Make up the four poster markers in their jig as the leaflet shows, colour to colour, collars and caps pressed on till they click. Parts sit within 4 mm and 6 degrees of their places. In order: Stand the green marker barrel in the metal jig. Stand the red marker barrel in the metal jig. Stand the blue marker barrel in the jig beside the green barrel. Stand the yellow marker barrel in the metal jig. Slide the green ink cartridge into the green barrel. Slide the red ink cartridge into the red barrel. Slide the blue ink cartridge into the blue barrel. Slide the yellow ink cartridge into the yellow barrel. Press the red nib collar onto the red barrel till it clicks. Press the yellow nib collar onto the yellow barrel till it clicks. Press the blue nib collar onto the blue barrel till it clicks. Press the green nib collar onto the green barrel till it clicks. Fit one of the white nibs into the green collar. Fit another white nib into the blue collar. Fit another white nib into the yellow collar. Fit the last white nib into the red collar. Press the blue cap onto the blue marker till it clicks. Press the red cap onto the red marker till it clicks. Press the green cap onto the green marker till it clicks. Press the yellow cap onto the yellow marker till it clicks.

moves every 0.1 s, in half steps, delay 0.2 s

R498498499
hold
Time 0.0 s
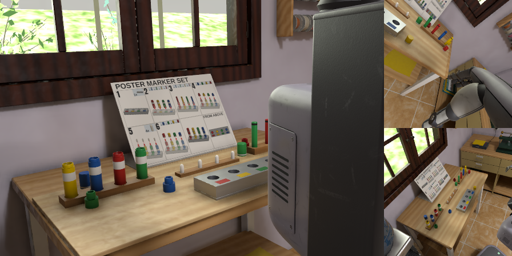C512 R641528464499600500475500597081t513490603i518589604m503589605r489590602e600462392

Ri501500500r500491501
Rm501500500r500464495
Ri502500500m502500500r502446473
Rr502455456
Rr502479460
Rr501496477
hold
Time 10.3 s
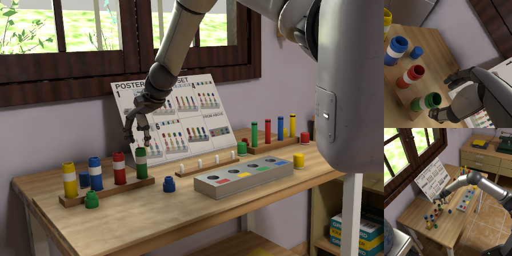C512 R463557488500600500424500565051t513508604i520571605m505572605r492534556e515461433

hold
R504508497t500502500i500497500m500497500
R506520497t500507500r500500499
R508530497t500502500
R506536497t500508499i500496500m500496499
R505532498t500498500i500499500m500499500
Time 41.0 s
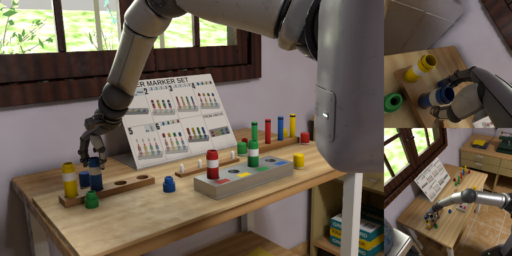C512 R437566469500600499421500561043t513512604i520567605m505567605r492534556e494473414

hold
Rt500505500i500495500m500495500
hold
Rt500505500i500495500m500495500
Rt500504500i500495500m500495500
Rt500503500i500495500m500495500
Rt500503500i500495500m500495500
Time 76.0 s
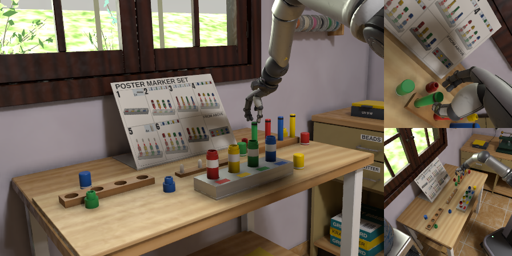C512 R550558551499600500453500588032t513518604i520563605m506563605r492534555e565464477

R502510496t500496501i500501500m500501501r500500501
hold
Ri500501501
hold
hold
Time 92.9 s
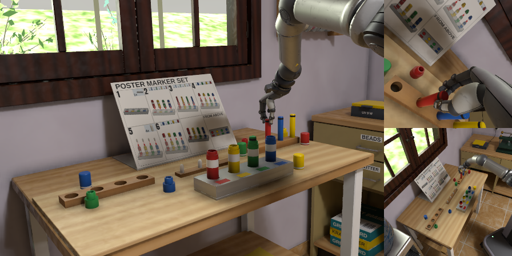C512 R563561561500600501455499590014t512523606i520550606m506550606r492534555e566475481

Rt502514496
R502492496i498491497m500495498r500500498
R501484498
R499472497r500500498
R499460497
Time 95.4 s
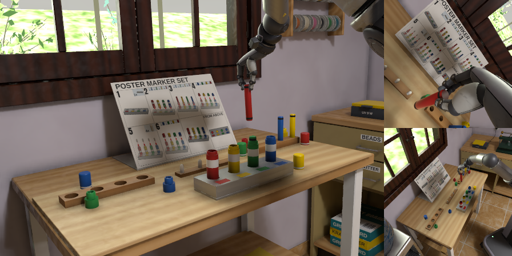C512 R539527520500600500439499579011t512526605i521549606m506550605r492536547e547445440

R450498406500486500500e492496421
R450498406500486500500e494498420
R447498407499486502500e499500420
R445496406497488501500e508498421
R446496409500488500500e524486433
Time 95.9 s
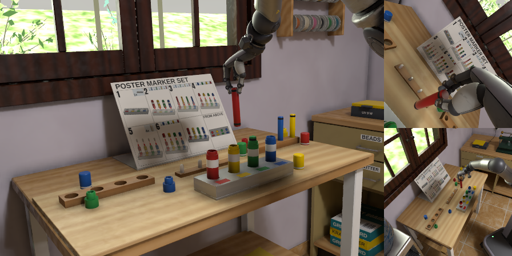C512 R529527502500600501432499573011t512526605i521549606m506550605r492536547e546443422

R451494413500488500500e539472451
R456494420500490500500e545468465
R462494430e543472475
R466500439e533478484
R473510448e525482495
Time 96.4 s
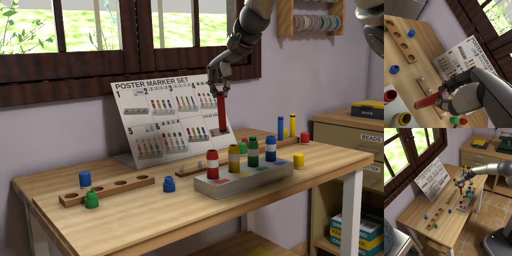C512 R517526481500600500425500566011t512526605i521549606m506550605r492536547e551440408

R479518458e513488505
R487526473e502496510
R494526486e494502512
R498524495500498500500e489506512
R500516496e491504509
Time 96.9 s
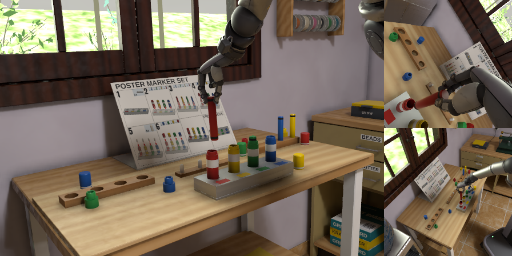C512 R511528471500600500425500566011t512526605i521549606m506550605r492536547e556437407

Re495502504
hold
R501500498
hold
hold
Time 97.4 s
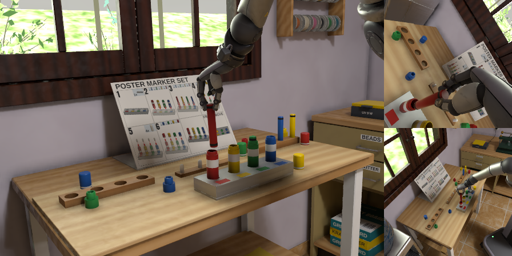C512 R511532470500600500424500565011t512526605i521549606m506550605r492536547e554437409

R501498498499500502500i497488496
R504504497499500506500
R504508497499500511500
R503510499e482516491
R500510500e489508503
R500512500e494502511
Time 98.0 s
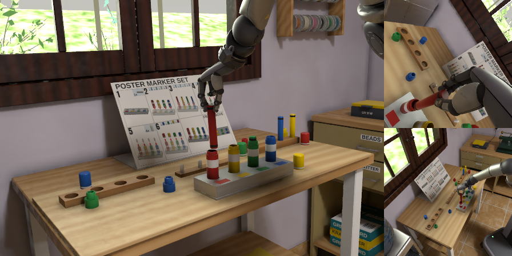C512 R511533470497600499424498565011t512526605i521549606m506550605r492536547e553439407

R500512500e494502511
R501512498e492506507
R499512497
R499512497
R501510498
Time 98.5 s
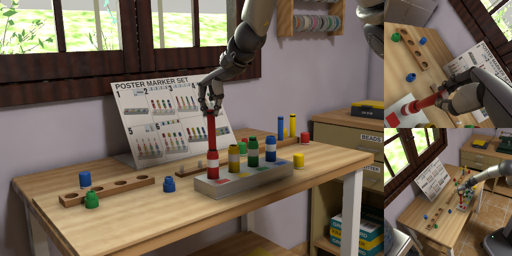C512 R511536470495600499424497565011t512526605i521549606m506550605r492536547e551440408

R504510497
R504510497e495504504
R502512496e495502509
R502514496e494502511
R501514498
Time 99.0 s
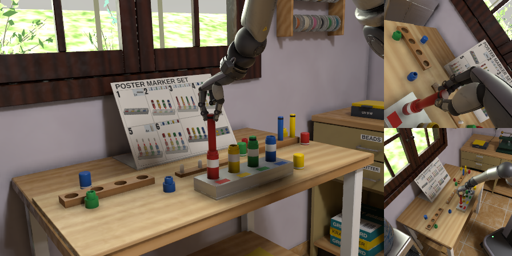C512 R511539470495600499424497565011t512526605i521549606m506550605r492536547e548443408

R501514498
R499512497t504518494i496487495m499494498
R499510497
R501510498
R501512498
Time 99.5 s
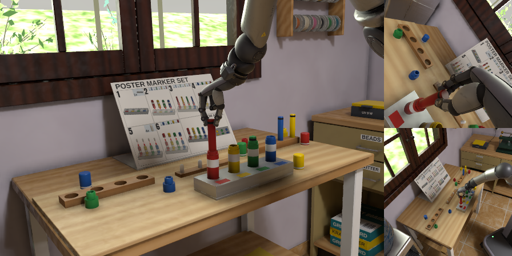C512 R511542470495600499424497565011t512526605i521549606m506550605r492536547e546444409

R501512498
R501512498
R503512499
R503512499
R503512499
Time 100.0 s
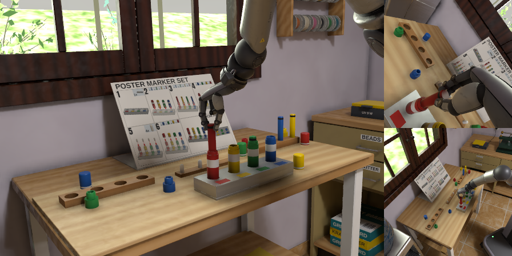C512 R511545470495600499424497565011t513526605i520549607m505550605r492536547e544447409

R501512498
R501512498
R501512498t502518494i498487495
R501510498
R501510498
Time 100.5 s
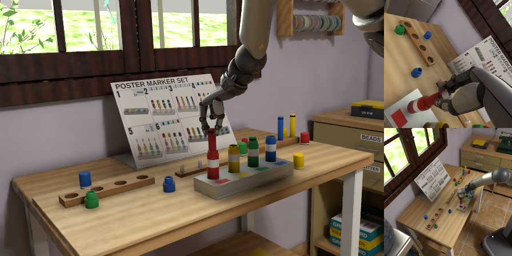C512 R511548470495600499424497565011t513526605i520549607m505550605r492536547e541450409

R502512496
R502512496
R499512497
R499512497
R501512498
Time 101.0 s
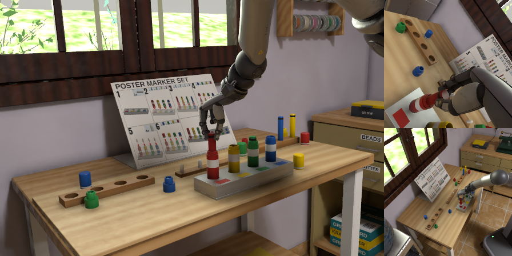C512 R511551470495600499424497565011t512526605i521548606m505550605r492536547e539453408

R502512496
R502512496
R501512498
R501512498
R503512499
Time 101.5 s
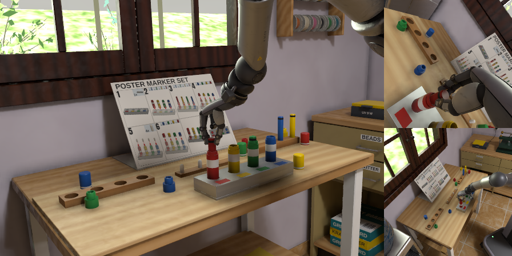C512 R511554470495600499424497565011t512526605i521548606m505550605r492536547e537456408

R503512499
R501512498
hold
R501504498
hold
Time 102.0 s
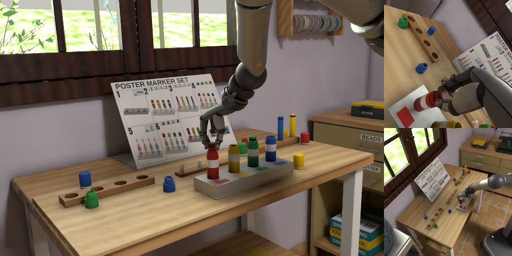C512 R511557470495600499424496565011t512526605i521548606m505550605r492536547e535459408

hold
Rt503514496i497490496m500496498
Rt501505499i499497499m500498499
Rt500499500i500501500m500501500
Rt500498500i500502500m500502500
Rt500497500i500503500m500504500
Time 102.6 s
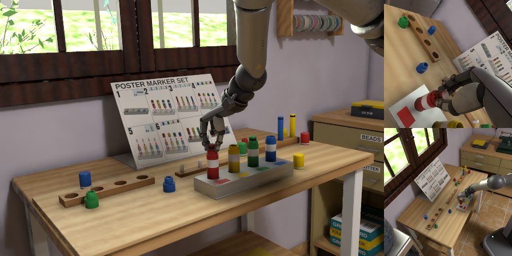C512 R511558470495600499424496565011t512526605i521549606m505550605r492536547e535460408

Rt500496500i500504500m500505500
Rt501490499i499514499m500512500r500499504
Rt501492499m500510500
Ri499509499r500499504
Rt500499500r500499504
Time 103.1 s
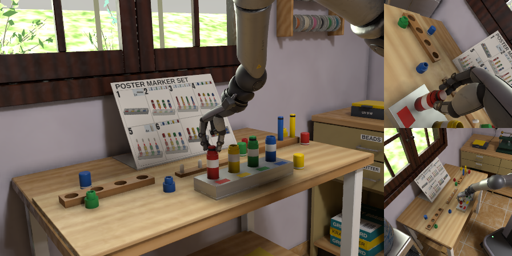C512 R511558470495600499424497565023t512520605i521555606m505557605r492536548e535460408

Rr500499504
hold
Rr500500502
hold
hold
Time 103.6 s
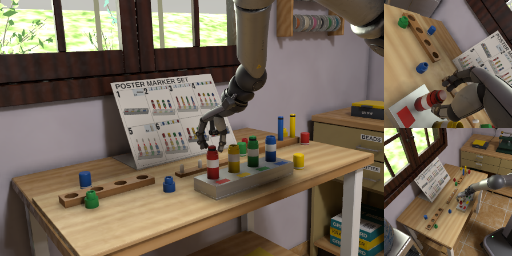C512 R511558470495600499424497565036t512515604i520564605m505564605r492534554e535460408

R501484498e511482506
R503468499e520466506
R507448504e532448508
R516436513e538440513
R532448535500504500500e531452532
R546468558500508500500e515470553
